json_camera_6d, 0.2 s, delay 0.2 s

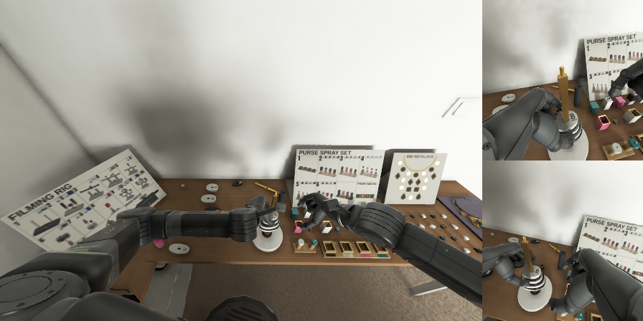R 205 181 540, -46 62 64, 14 -66 74, 43, tips 15 7 125, 15 86 125, 7 44 74, -10 40 66, -22 39 59. L 109 203 605, 53 60 60, 11 66 -74, 33, tips 15 -14 125, 15 -80 125, 7 -44 73, -10 -41 64, -22 -40 57. Base. Head 15 42. Camera 1494, 0 -75 -66
{"right": {"position": [0.205, 0.181, 0.540], "rotation": [-0.877, -0.429, -0.217, 0.139, -0.658, 0.740], "gripper": 0.043, "thumb": [0.015, 0.007, 0.125], "index": [0.015, 0.086, 0.125], "middle": [0.007, 0.044, 0.074], "ring": [-0.010, 0.040, 0.066], "little": [-0.022, 0.039, 0.059]}, "left": {"position": [0.109, 0.203, 0.605], "rotation": [0.842, -0.459, -0.283, 0.109, 0.659, -0.745], "gripper": 0.033, "thumb": [0.015, -0.014, 0.125], "index": [0.015, -0.080, 0.125], "middle": [0.007, -0.044, 0.073], "ring": [-0.010, -0.041, 0.064], "little": [-0.022, -0.040, 0.057]}, "base": [0.000, 0.000, 0.000], "head": [0.264, 0.724]}

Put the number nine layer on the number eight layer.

{"right": {"position": [0.205, 0.181, 0.540], "rotation": [-0.878, -0.428, -0.216, 0.139, -0.659, 0.740], "gripper": 0.043, "thumb": [0.016, 0.007, 0.125], "index": [0.015, 0.087, 0.125], "middle": [0.007, 0.044, 0.074], "ring": [-0.010, 0.040, 0.066], "little": [-0.021, 0.039, 0.059]}, "left": {"position": [0.053, 0.190, 0.585], "rotation": [0.843, -0.459, -0.282, 0.109, 0.659, -0.745], "gripper": 0.033, "thumb": [0.015, -0.014, 0.125], "index": [0.015, -0.080, 0.125], "middle": [0.007, -0.044, 0.074], "ring": [-0.010, -0.041, 0.065], "little": [-0.022, -0.040, 0.059]}, "base": [0.000, 0.000, -0.001], "head": [0.266, 0.724]}
